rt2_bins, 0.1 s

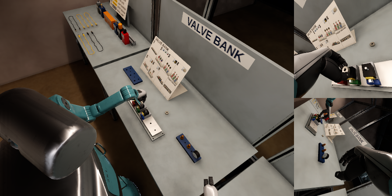R 481 -260 172, 50 18 -85, 45 78 44, 30, tips 15 24 125, 24 69 125, 6 69 125. L 460 334 115, 0 0 -100, -86 -50 0, 18, tips 15 -29 124, 23 -62 125, 6 -62 125. Base. Camera 182 -229 977, 30 53 -79, 87 -49 0

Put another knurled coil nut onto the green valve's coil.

0 128 128 128 128 128 128 175 128 128 128 128 128 128 128 128 128 128 129 126 128 128 128 246 128 128 128 128 128 128 128 128 128 128 128 128
